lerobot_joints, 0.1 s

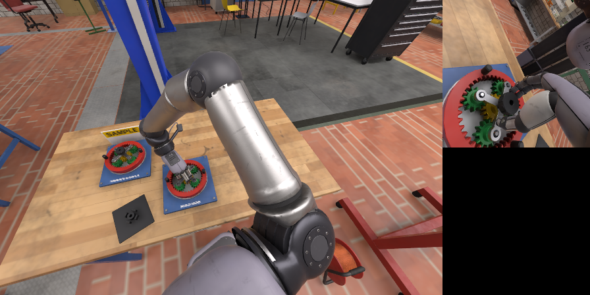R joints 128 4 24 92 -13 -77 -159, 397 -72 76, 0 0 -100, -100 -9 0, 45, tips 13 10 105, 20 68 105, 5 68 105, -8 33 55. Torso joints 786. Base. Head -35 54. Camera 111 -42 589, 48 -34 -81, -57 -82 0
{"j1.pos": 127.8, "j2.pos": 4.2, "j3.pos": 24.0, "j4.pos": 92.3, "j5.pos": -13.2, "j6.pos": -76.7, "j7.pos": -158.5, "grip.pos": 56, "thumb_x.pos": 12.6, "thumb_y.pos": 10.2, "thumb_z.pos": 104.5, "index_x.pos": 20.0, "index_y.pos": 67.9, "index_z.pos": 105.4, "middle_x.pos": 5.2, "middle_y.pos": 67.8, "middle_z.pos": 105.4, "ring_x.pos": -8.1, "ring_y.pos": 33.5, "ring_z.pos": 55.3, "t1.pos": 785.5, "forward.pos": 0.0, "left.pos": 0.0, "turn_left.pos": 0.0, "pan.pos": -35.0, "tilt.pos": 54.1}

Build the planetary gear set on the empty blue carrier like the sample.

{"j1.pos": 127.8, "j2.pos": 4.3, "j3.pos": 24.4, "j4.pos": 92.5, "j5.pos": -13.8, "j6.pos": -76.9, "j7.pos": -158.8, "grip.pos": 56, "thumb_x.pos": 12.9, "thumb_y.pos": 9.5, "thumb_z.pos": 104.5, "index_x.pos": 19.6, "index_y.pos": 67.9, "index_z.pos": 105.3, "middle_x.pos": 5.2, "middle_y.pos": 68.0, "middle_z.pos": 105.5, "ring_x.pos": -8.2, "ring_y.pos": 34.0, "ring_z.pos": 54.8, "t1.pos": 785.4, "forward.pos": 0.0, "left.pos": 0.1, "turn_left.pos": 0.0, "pan.pos": -35.0, "tilt.pos": 54.1}
